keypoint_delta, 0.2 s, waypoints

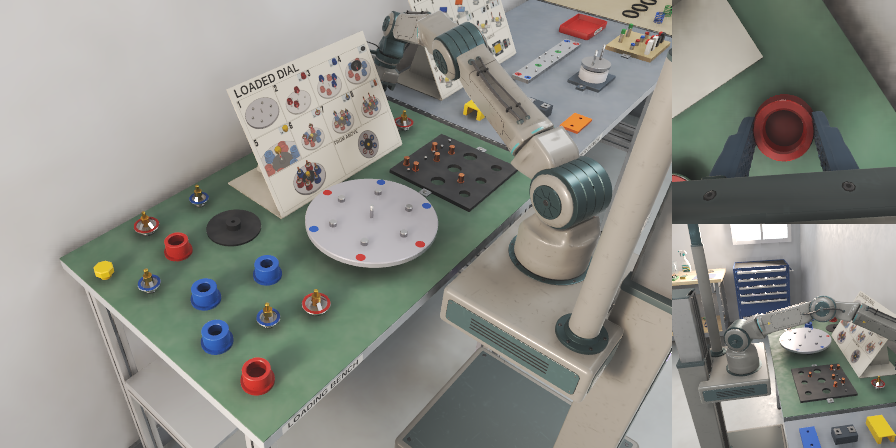R 94 859 1533, -32 94 -11, -31 1 95, 47. Base. Camera 885, 0 64 76, 100 0 0

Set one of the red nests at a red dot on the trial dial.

R516468487496500510502500490 B500500500
